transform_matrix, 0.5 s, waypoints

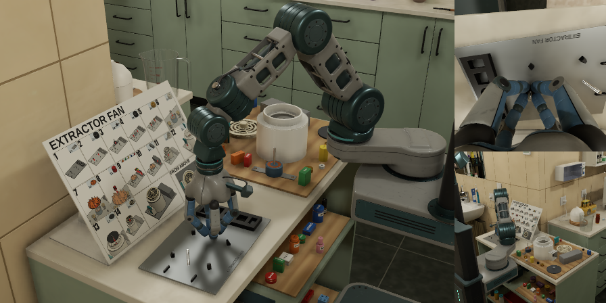R 403 412 31, 0 -1 -100, 75 66 -1, 12, tips 0 -15 157, 15 0 157, 0 16 157, -16 0 157. Base. Camera -175 1286 797, 46 -75 -47, -86 -51 -1
matrix: -0.663 0.749 -0.003 0.403 0.749 0.663 -0.005 0.412 -0.002 -0.006 -1.000 0.031; gripper: 0.012; thumb: 0.000 -0.015 0.157; index: 0.015 0.000 0.157; middle: 0.000 0.016 0.157; ring: -0.016 0.000 0.157
base: 0.000 0.000 0.000

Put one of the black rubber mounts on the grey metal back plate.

matrix: -0.663 0.748 -0.003 0.403 0.748 0.663 -0.005 0.412 -0.001 -0.006 -1.000 0.028; gripper: 0.001; thumb: 0.000 -0.008 0.154; index: 0.000 0.002 0.149; middle: -0.001 0.001 0.150; ring: -0.001 0.002 0.149
